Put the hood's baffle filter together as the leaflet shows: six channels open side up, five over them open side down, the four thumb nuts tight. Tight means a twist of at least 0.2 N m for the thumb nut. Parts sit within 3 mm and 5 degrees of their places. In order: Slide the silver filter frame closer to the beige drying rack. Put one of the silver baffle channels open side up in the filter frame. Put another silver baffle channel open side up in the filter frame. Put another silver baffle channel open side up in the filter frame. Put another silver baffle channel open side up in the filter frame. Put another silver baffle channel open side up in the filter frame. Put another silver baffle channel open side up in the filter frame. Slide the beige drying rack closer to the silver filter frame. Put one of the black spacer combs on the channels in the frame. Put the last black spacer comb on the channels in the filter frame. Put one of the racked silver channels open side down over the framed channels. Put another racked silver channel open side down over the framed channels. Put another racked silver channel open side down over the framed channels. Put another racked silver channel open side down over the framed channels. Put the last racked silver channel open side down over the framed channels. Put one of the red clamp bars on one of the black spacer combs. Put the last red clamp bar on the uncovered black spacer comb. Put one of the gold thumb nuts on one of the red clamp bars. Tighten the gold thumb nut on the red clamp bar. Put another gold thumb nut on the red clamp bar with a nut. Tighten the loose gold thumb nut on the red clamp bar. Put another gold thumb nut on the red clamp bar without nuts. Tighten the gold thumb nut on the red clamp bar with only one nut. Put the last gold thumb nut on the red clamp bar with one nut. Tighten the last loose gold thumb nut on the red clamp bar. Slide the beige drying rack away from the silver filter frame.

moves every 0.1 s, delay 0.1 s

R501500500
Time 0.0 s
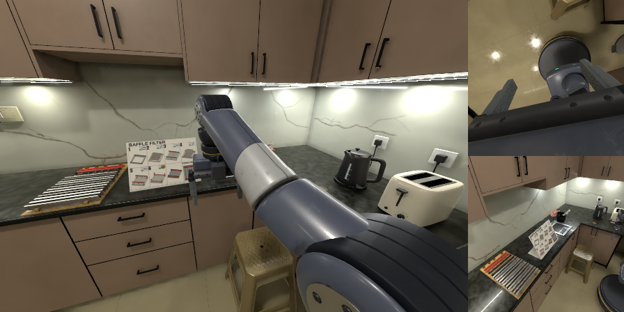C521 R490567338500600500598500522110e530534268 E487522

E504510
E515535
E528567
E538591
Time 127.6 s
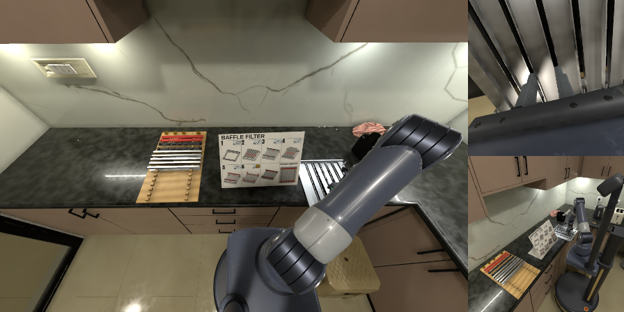C551 R627691333500600499600500503031e595558307 E500552

hold
R500499499
R500500499500500500514
R500500499500500500505
R499498500
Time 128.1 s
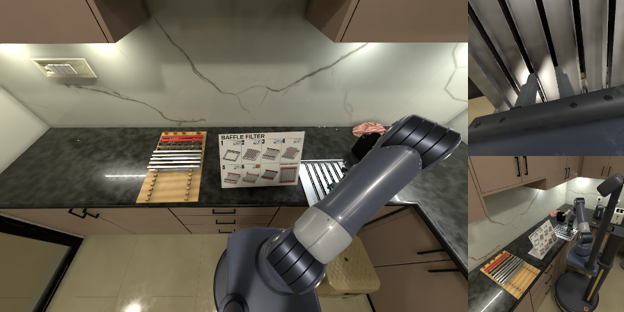C551 R627691333500600499600500503037e595559307 E500552

R500493500
R500486500
R499478499
R499473499
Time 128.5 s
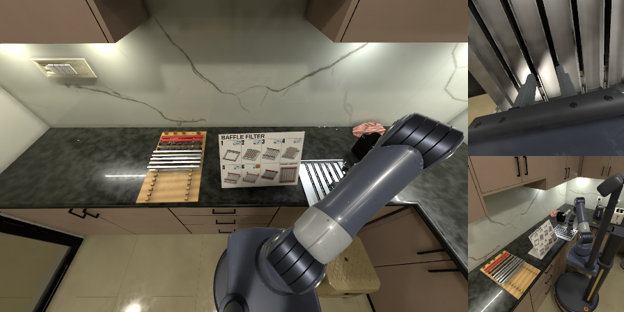C551 R627688333500600499600500503036e594557306 E500552

R499477500
R500486500
R500493499
hold
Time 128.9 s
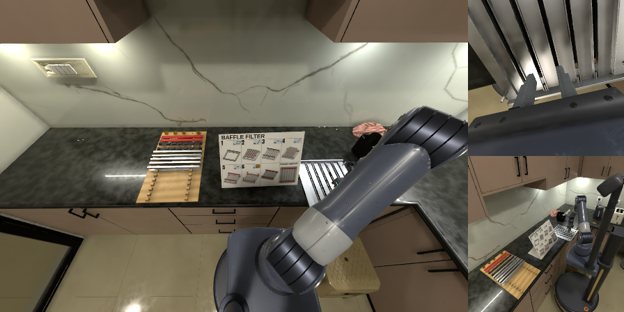C551 R627679333500600499600500503036e590551303 E500552

hold
R499500500
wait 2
R489497501500500500491
R476495503
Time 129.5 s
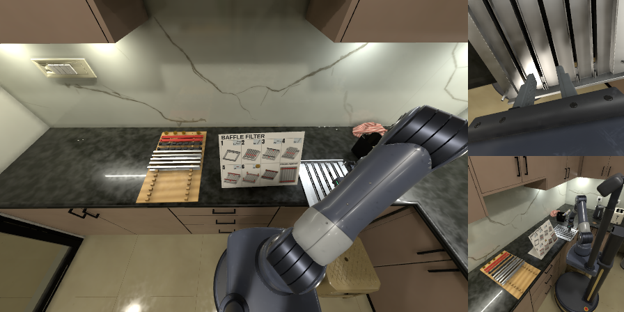C551 R627678333500600499600500503036e590550303 E500552

R461493504
R450493505
R445492506
R444492505
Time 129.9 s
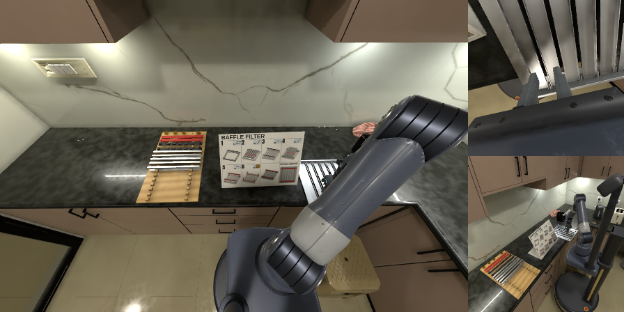C551 R611676335500600499600500503027e581545304 E500552

R445492504
R446493504
R446495505
R446496506
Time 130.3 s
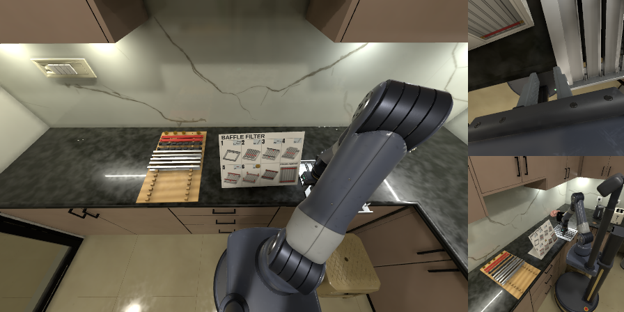C551 R587673337500600498600500503027e567539305 E500552

R446496507
R447496507
R445497506
R444497505501500501500
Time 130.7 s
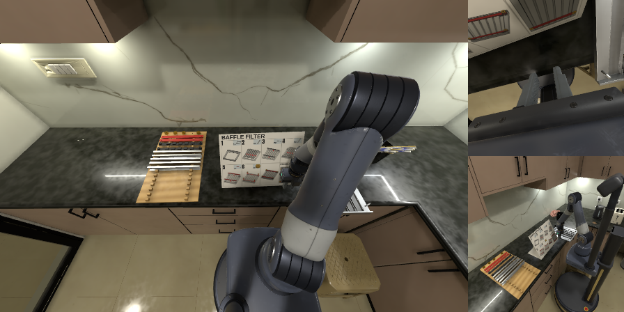C551 R567671339501600498600499503027e553536306 E500552

R444497506
R445498506
R445498507
R446498507
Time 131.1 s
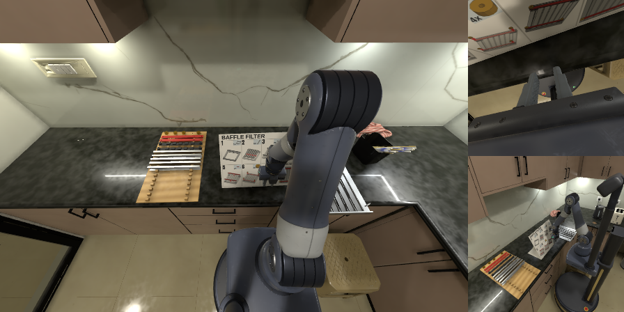C551 R539670342501600499600499503027e539535306 E500552

R446499508
R444501509
R445502509
R444502508
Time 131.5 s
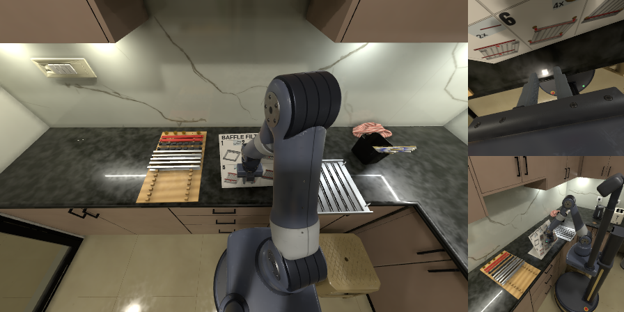C551 R515670345501600499600499503027e526537307 E500552

R444502507
R444502506
R445503506
R444504507
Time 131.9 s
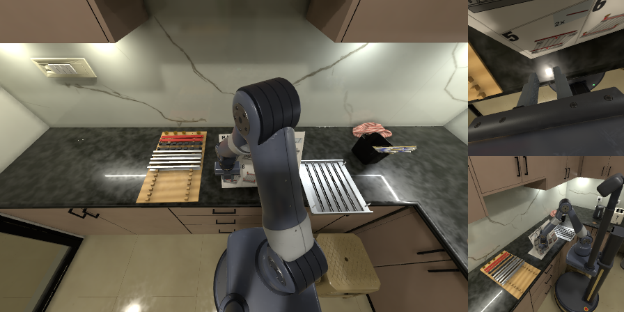C551 R491671348501600499600499503027e513541309 E500552

R445505507501500500500
R446506507
R448508507
R448510506
